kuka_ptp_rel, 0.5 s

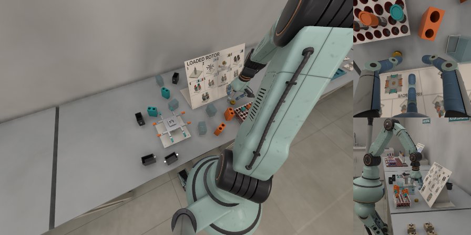R joints 45 25 110 8 42 -103, 314 -325 95, -1 2 -100, 62 78 1, 50, tips 0 -32 146, 29 16 147, -29 16 147. Torso joints 291. Base. Camera 32 182 665, 45 -21 -87, -42 -91 0

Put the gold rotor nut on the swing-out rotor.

PTP_REL {A1 3.07, A2 7.60, A3 -5.61, A4 1.24, A5 -1.95, A6 0.73}
